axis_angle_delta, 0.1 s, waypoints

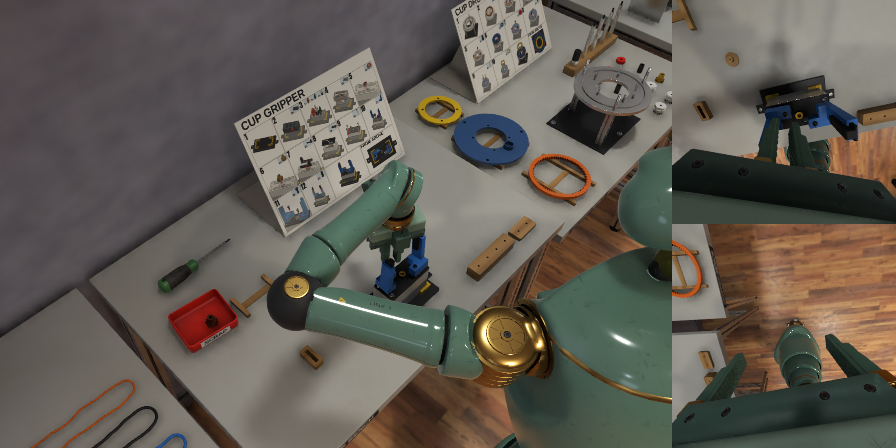R 330 -359 233, 0 0 -100, -77 -64 0, 110. L 398 292 163, 0 0 -100, 7 -100 0, 15. Base. Camera -325 598 1184, 62 -17 -76, -26 -97 0

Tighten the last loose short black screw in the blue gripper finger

right position: 0.0 0.0 0.0; rotation: 0.00 1.00 -0.06 0.2
left position: 0.0 -0.1 3.5; rotation: 0.18 0.98 0.04 0.2
base: 0.0 0.0 0.1
